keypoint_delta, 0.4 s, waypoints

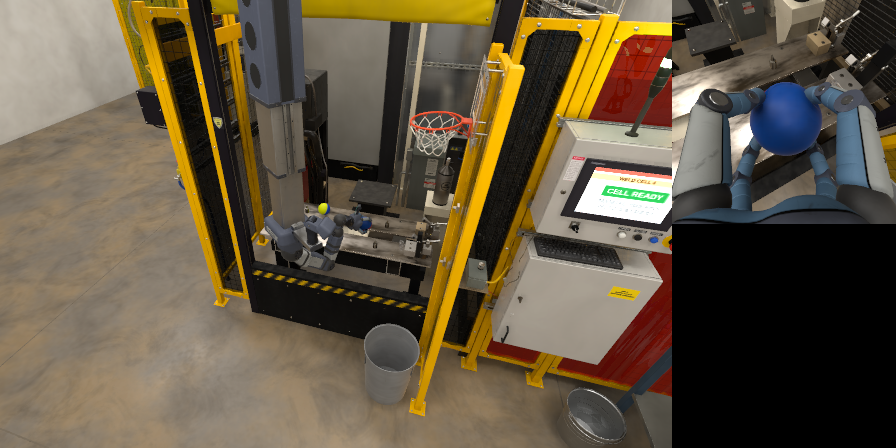R 172 1256 1696, 58 53 62, 26 59 -76, 66, tips 0 -40 148, 41 0 148, -1 43 147, -48 0 147. Base. Camera 2207, 0 60 80, 100 -1 0

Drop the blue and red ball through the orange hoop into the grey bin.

R561485447539508464512490483t500505499i495500499m501494499r504500499 B500500500
